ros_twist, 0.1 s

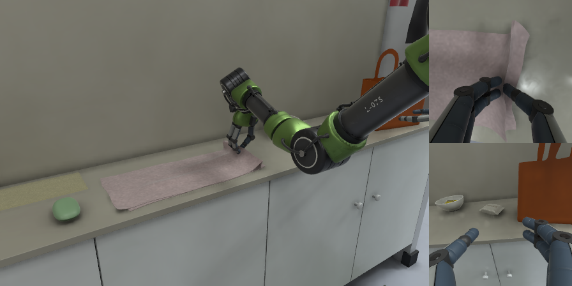R 480 -430 112, 97 0 -24, 0 -100 0, 72, tips 0 -45 145, 12 44 147, -12 44 147. L 713 169 45, 21 11 -97, 0 -99 -12, 0, tips 0 11 146, 12 -6 147, -12 -5 147. Camera -109 766 436, 80 -49 -35, -53 -85 -1

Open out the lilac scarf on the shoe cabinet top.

right_twist: {linear: {x: 0.000, y: 0.000, z: 0.000}, angular: {x: 0.00, y: 0.00, z: 0.00}}
right_gripper: {position: 0.072}
right_thumb: {thumb_x: 0.000, thumb_y: 0.000, thumb_z: 0.000}
right_index: {index_x: 0.000, index_y: 0.000, index_z: 0.000}
right_middle: {middle_x: 0.000, middle_y: 0.000, middle_z: 0.000}
left_twist: {linear: {x: 0.001, y: -0.036, z: 0.006}, angular: {x: 0.00, y: 0.00, z: 0.00}}
left_gripper: {position: 0.000}
left_thumb: {thumb_x: 0.000, thumb_y: 0.000, thumb_z: 0.000}
left_index: {index_x: 0.000, index_y: 0.000, index_z: 0.000}
left_middle: {middle_x: 0.000, middle_y: 0.000, middle_z: 0.000}
